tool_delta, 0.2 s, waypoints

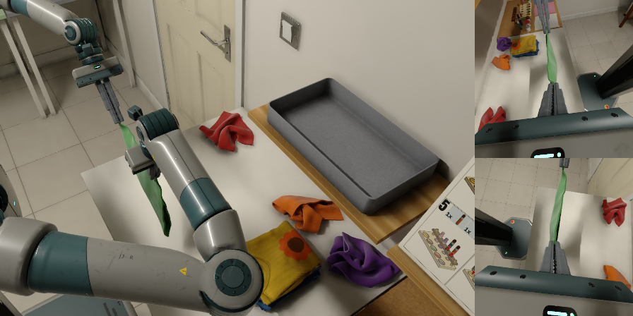R -213 803 706, -21 91 35, 85 0 53, 3. L -343 798 910, 35 76 -55, -85 1 -53, 2. Base. Camera 1115, 0 73 69, 100 0 0

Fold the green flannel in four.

R501497495501496499497 L498501502501502499498 B500500500
